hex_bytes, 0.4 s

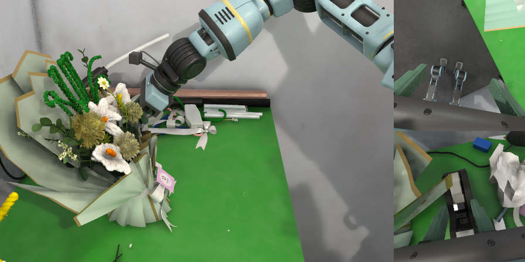R -142 654 998, -64 77 -4, -6 0 100, 40. L 340 438 404, 0 100 0, -70 0 71, 110. Camera 1493, 2 56 83, 100 -3 0

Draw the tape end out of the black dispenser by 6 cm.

7FD8057F7805811801E4E800800800800800800000
